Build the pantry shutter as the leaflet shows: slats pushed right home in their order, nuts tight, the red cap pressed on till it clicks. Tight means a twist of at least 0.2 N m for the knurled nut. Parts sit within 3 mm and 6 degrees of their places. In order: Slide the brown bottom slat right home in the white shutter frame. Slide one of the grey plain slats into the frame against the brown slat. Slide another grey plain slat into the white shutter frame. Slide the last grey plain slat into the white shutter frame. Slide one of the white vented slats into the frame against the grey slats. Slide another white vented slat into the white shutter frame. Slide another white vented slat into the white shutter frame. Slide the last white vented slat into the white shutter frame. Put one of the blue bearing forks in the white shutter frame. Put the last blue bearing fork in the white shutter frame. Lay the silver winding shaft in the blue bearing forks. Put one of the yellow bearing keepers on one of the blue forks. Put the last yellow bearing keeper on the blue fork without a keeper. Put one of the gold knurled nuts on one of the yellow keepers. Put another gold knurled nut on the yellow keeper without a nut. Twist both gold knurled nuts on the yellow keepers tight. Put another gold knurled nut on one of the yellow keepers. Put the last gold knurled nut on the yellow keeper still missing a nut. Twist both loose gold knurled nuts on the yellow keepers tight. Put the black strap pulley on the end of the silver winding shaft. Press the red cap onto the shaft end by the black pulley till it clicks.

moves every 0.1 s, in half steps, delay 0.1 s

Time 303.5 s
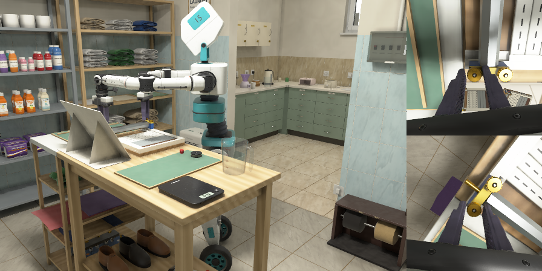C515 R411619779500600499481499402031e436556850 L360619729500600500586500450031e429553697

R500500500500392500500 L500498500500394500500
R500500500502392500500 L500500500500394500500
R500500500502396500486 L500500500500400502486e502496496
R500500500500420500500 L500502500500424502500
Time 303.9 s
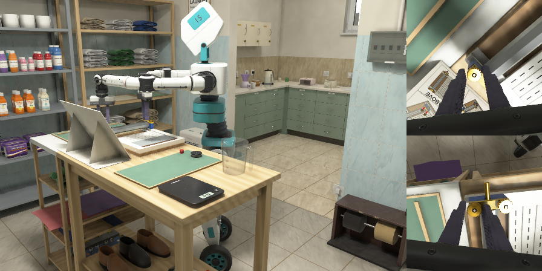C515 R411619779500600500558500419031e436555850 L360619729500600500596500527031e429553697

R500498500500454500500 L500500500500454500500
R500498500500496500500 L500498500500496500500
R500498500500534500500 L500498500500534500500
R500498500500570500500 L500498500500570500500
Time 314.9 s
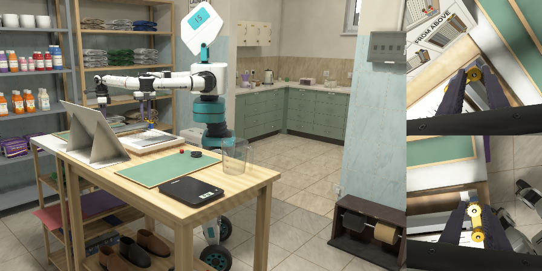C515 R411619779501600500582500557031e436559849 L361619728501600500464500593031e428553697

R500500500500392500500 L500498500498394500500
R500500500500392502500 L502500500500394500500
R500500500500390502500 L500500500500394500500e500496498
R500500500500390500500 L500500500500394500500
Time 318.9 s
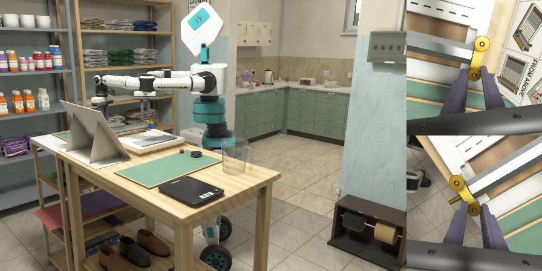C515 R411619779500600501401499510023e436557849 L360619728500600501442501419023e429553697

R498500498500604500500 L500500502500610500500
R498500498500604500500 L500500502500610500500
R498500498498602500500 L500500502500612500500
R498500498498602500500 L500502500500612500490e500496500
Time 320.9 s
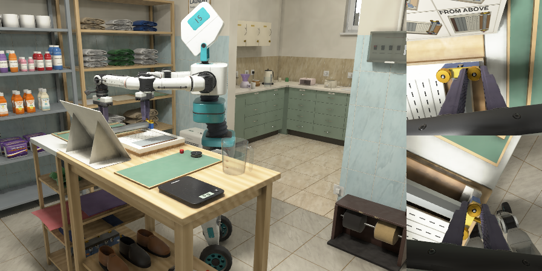C515 R411619779500600500548500588025e436559849 L360619729500600500425500566025e429553697

R500500500500558500500 L500500500500558500500
R500500498500520500500
L500500500500504500500
L500500500500502500490
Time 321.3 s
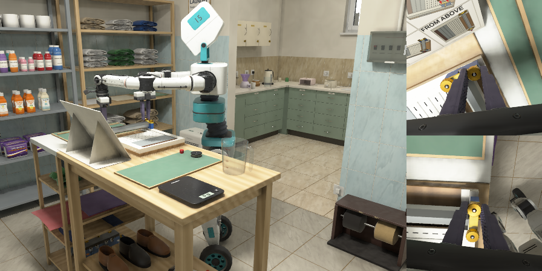C515 R411619779500600500577499563024e436559849 L361619729500600500454500589023e429553697

R500500500500504500500 L500500500500508500500
R500500500500528500500 L500500500500544500500
R498500500500550500500 L500500500500576500500
R498500500500538500500 L500500500500558500490
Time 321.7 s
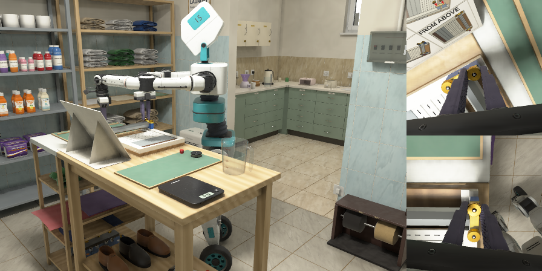C515 R411619779500600500583499556024e436559849 L361619729500600500467500594025e429553697

L500500500500522500490
hold
hold
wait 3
R500500498500530500500
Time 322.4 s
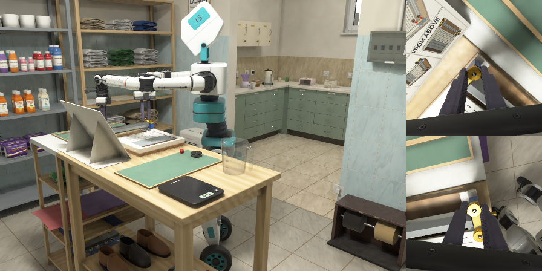C515 R411619779501600500591499542024e436559849 L361619729500600500491500600025e429553697

R500500498500554500500
R498500500500542500500
hold
hold
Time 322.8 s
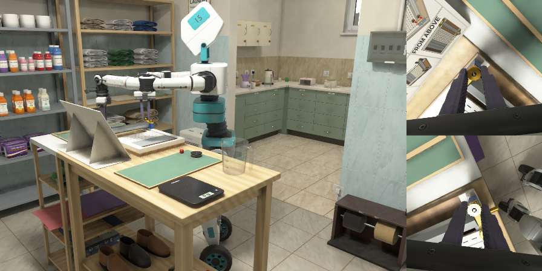C515 R411619779501600500598499518025e436560849 L361619729500600500491500600025e429553697

hold
R498500500500500500514 L498500500500500500514
R498500500500500500509 L498500500500500500509
hold
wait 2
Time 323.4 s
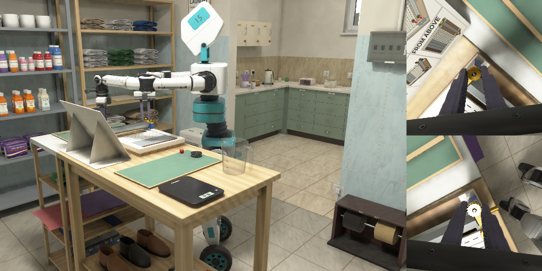C515 R411619779501600500599499516037e436560849 L361619729500600500491500600025e429553697

hold
R502494500 L502492500
R502482500 L502480500
R502474504 L503468494
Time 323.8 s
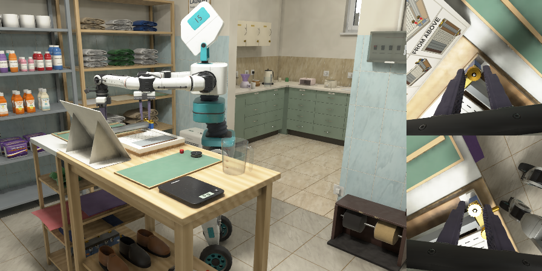C515 R411618779501600500599499516034e436559849 L361618729500600500492500600034e429552697

R503472508 L508464483e508476481
R507470523500498500500 L520464465
R513466543500494500500 L536468443
R517464562500494500500e513470563 L552474427
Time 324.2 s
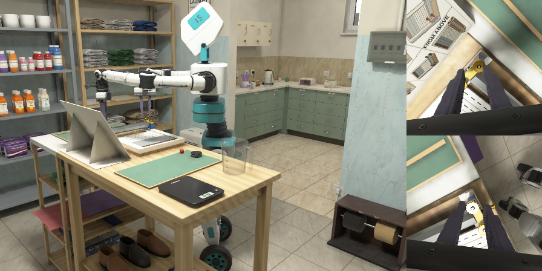C515 R412612781501600500599499517034e436557851 L363611725500600500491500600034e430549692

R523464580500492500500e521462578 L563480420
R525468590500492500500e533456589 L571486419
R527474595500492498500e539468588 L577492420
R530478597502492498500 L581496422
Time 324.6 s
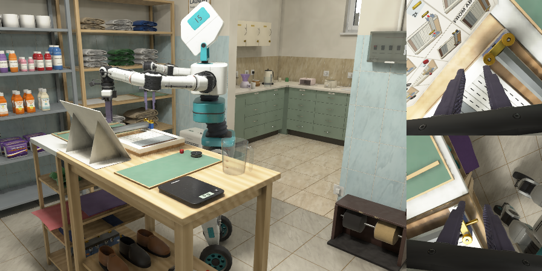C515 R417605797499600500597501522034e441549868 L376606708499600500491500600034e441548672

R530482597502492498500 L584500426
R527488593502492498500 L579502434500492500500
R524494584502492498500 L568504448498478502500
R518498568 L556506459499468506540
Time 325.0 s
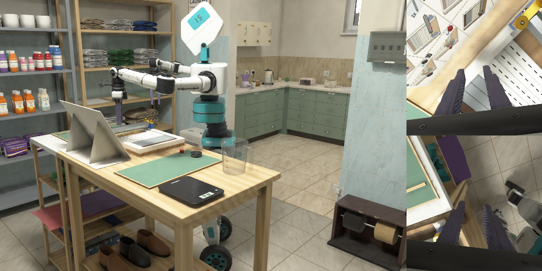C515 R423601818500600500596500528034e452548886 L393606692498600500489500599034e459549655

R514500551502496498500 L544506467499464508500
R509500529 L539504471497462508500
R503500512 L537504473497462506500
L537504475495464507500
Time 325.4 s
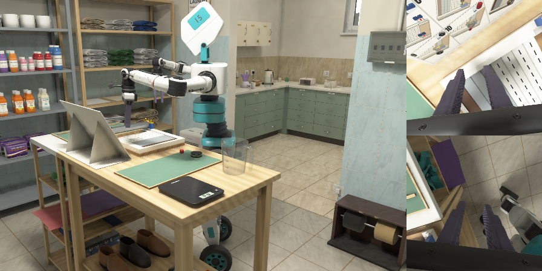C515 R426600830501600500595499532034e460548895 L404607684492600497464500593046e472551647

L537504475495464509500
L539504475495464509500
L539506475495464507500
L539506475493464505500
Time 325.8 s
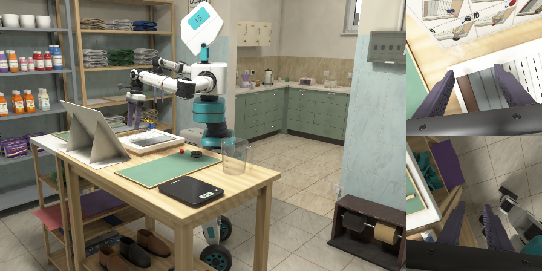C515 R426600830501600501595499532034e460548895 L412607679487599490439500579074e482552643

L542506477493462505500
L542506479493462505500
L542506479493464505500
L544506479491464505500
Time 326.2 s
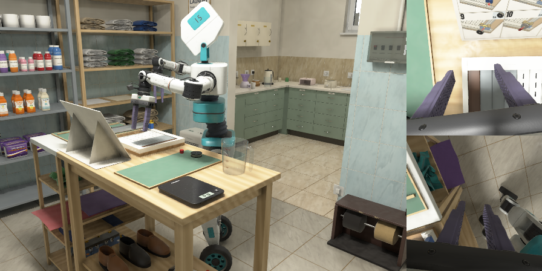C515 R426600830501600501595499532034e460548895 L421609674487597481419500559074e490553642

L544506479491464505500
L544506481490464503500
L546506482490462501500
L546508482490462501500
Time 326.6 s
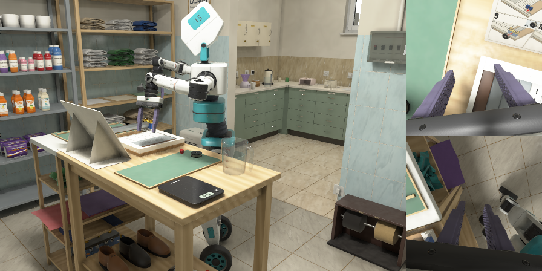C515 R426600830501600501595499532034e460548895 L431610669489595471406500535074e496553641

L546508482490464501500
L548508484490464501500
L549508486490464499500
L549508488490464499500
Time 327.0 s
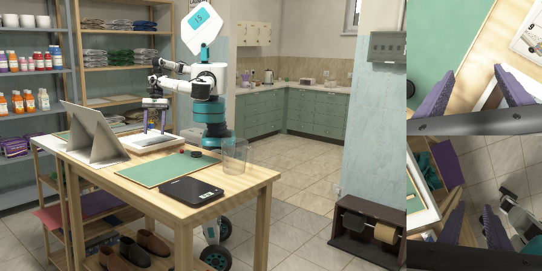C515 R426600830501600501595499532034e460548895 L441612666497592462400500507074e498553641

L549508488490462499500
L549508488490462497500
L549508490492464497500
L548508494492466497500
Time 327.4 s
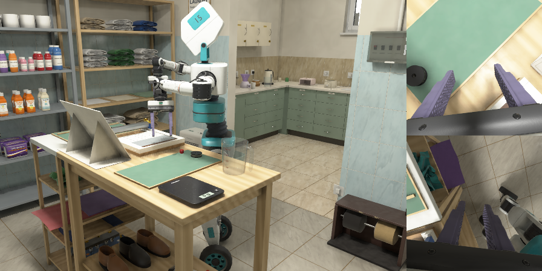C515 R426600830501600501595499532034e460548895 L452614663509589456402500479074e500553641

L546508495491466495500e500490500
L544508495491468495500e500484500
L546510497491466495500e502484500
L548510498491464495500e504486500
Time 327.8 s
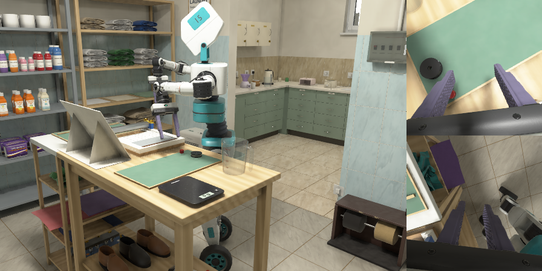C515 R426600830501600501595499532034e460548895 L464616662525585454412500452074e500550641

L550510498493464493500
L550510500493464493500
L551512502493464493500
L551512502493462493500
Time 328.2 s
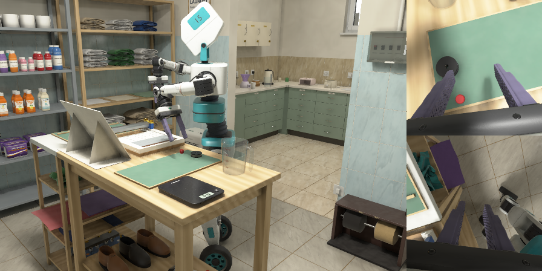C515 R426600830501600501595499532034e460549895 L475618662541581458429500430074e502548641

L551512504493462493500
L551512506495464491500
L549514506495464491500
L545514509495464491500
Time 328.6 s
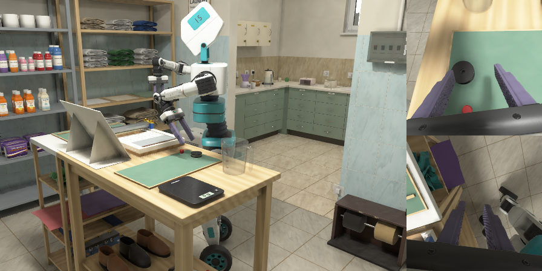C515 R426600830501600501595499532034e460549895 L484620662555577467448500414074e504547641

L541516509497466492500
L535516510499470492500
L525514507499478494500
L515512504500484496500
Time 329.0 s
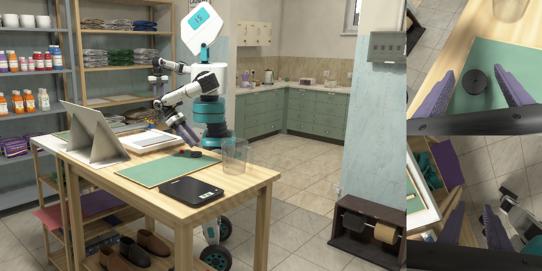C515 R426600830501600501595499532034e460549895 L494624665568572482474500403074e507544641

L506508501
L502502502
hold
hold
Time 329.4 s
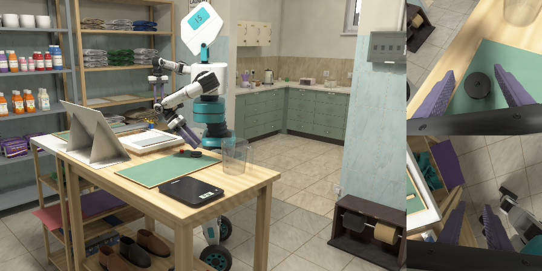C515 R426600830501600501595499531034e460549895 L496625665569571485479500402074e507544641

L498512498
L498526498
L500538498
L500546500
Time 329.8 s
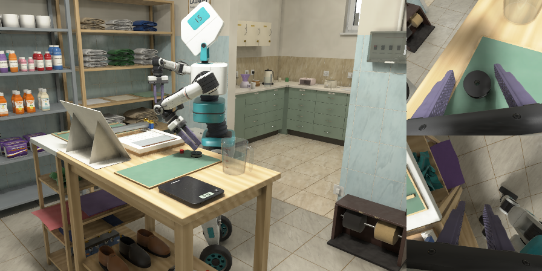C515 R426600830501600501595499532034e460549895 L495629665569571485479500402074e505546641

L500542500
L498530500
L500516500
hold
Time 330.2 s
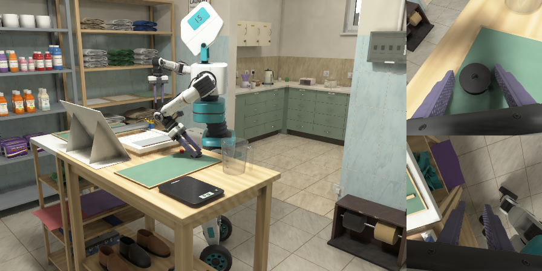C515 R426600830501600501595499532034e460549895 L495637665569571485479500402074e502548641

hold
L500500500500500500476
hold
hold
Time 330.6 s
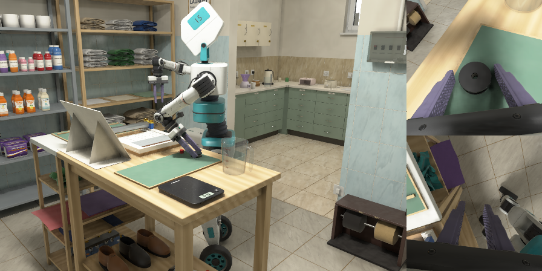C515 R426600830501600501595499532034e460549895 L496637665569571485479500402074e502548641

hold
L500502500500500500492
hold
hold
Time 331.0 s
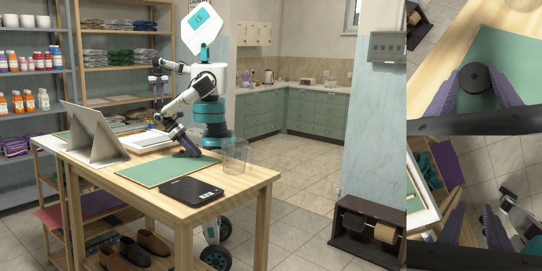C515 R426600830501600501595499532034e460549895 L495637665569571485479500402054e502549641

L500500500500500500504
hold
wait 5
L500486500500500502500
L496470502500498504500
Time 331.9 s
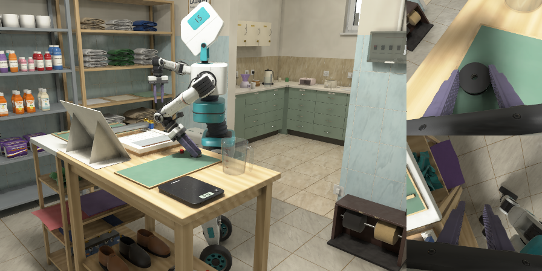C515 R426600830501600501595499532034e460549895 L495637665569571485479500402053e502549641

L483458512501492508500
L469454524502486516500
L448454538505480522500e524496501
L431458550505476526500
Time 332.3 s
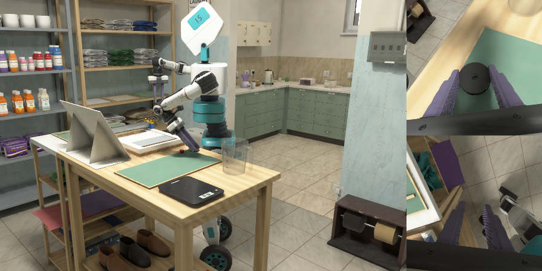C515 R426600830501600501595499531034e460549895 L492629667564576489484499401053e507544641

L422464557503476528500
L416470560501476528500
L414474558499474528500
L414476558499474528500
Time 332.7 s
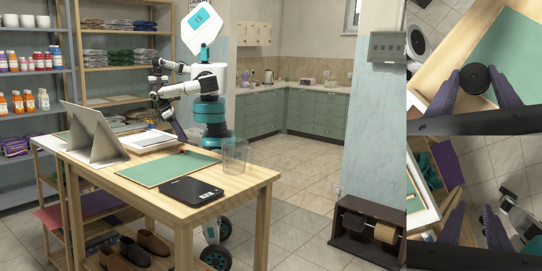C515 R426600830501600501595499532034e459549895 L475621679548588501502500400053e506547641

L412478559498474530500
L412480559496474531500
L412480557495474529500
L410482557493476529500
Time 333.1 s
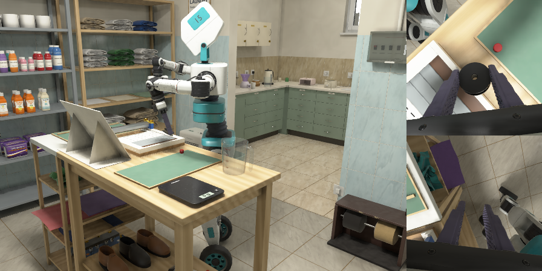C515 R426600830501600501595499532034e459548895 L456616692527596505522499402053e496552641

L410484555491476529500
L412484555491474529500e416522526
L412484555489474527500
L412486555487476528500
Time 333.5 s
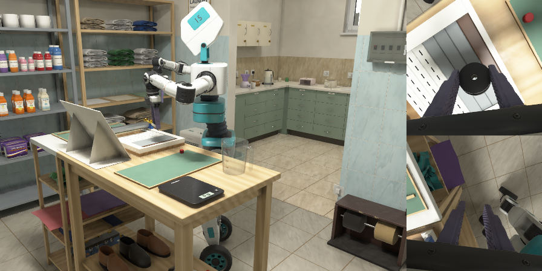C515 R426600830501600501595499532034e459548895 L437612704505600502540500408053e479558645

L412486553487476528500
L412486553485474526500e406502561
L414488552485474526500e409478569
L414488552483476526500e418458572
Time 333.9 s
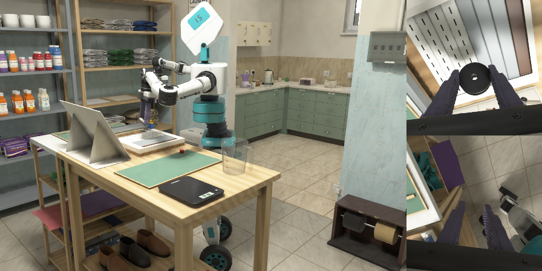C515 R426600830501600501595499532034e459548895 L417609716487599491557500418053e457561656

L413490550481476524500e423446580
L413490550480476522500e428440591
L415492550480476520500e437436600
L415492550478476521500e447434611
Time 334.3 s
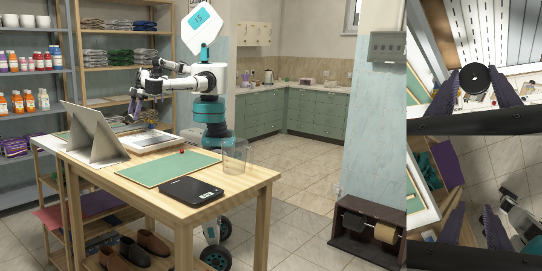C515 R426600830501600501595499532034e459548895 L398606727473592472572500430053e439550675

L417492550478476521500e456438624
L417492550478476519500e467456631
L423494545478478517500e475488630
L430496542480480514500e484512623
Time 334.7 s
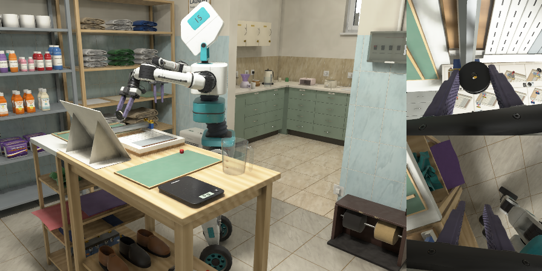C515 R426600830501600501595499532034e459548895 L380605738468582451584500445053e429538702

L445500533483484510500
L458500523487490508500
L479502511493496505500
L494502503
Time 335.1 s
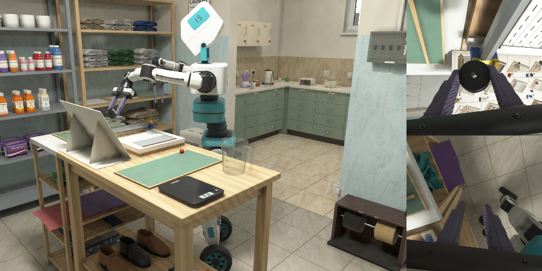C515 R426600830501600501595499532034e459548895 L367604746469571437590500457053e427542726

hold
hold
hold
hold
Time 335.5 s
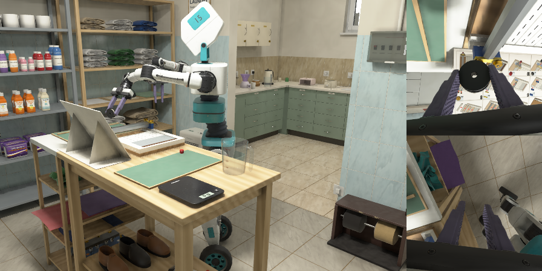C515 R426600830501600501595499532034e460548895 L366604746469570436590501457053e427542727

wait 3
B497500498
B488500491
B475500481
B463501471
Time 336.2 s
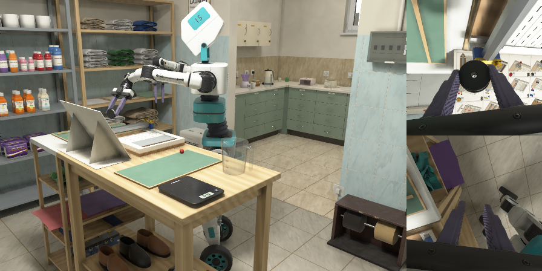C515 R428601831502600501595498530034e463548895 L367604748469571437590500456053e428542728

R506494503 L504490504 B453502463
B445502457
B439502453
R502498500 B437503452
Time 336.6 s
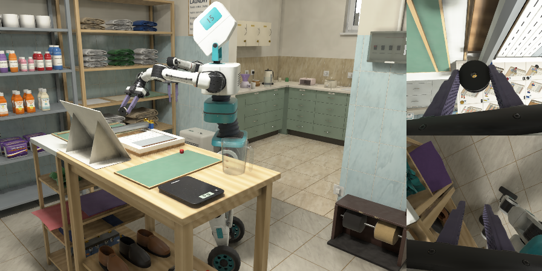C515 R454600838501600500598498520034e495548898 L385603762462571440585500447053e443542736

L502500500 B438503452
B442503454
B448502459
B457501466
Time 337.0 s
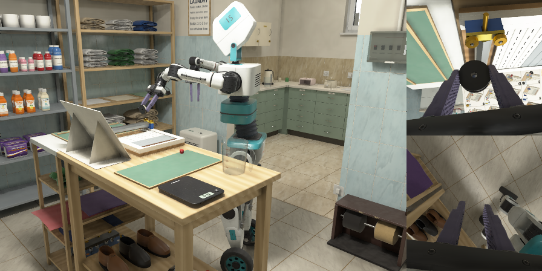C515 R495600843501600500600499504034e549548895 L414603779452570447575501434053e469542745

R498500500500500500500 B467501474
R496502500 L496502498 B479501484
R496506498 L496508496 B492500494
hold
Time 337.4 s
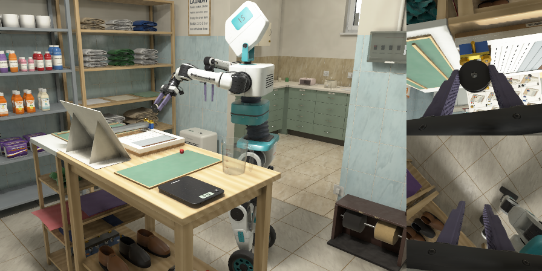C515 R512600843500600500600500497034e566548892 L428603785449570451570501429053e478542746

hold
hold
hold
R500500500
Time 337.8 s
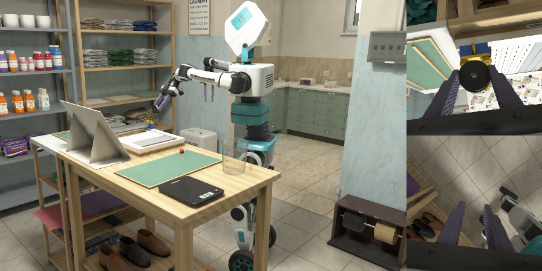C515 R511600843501600500600499497034e565549893 L426604785449570450570501429053e477543746

hold
hold
hold
L500510498
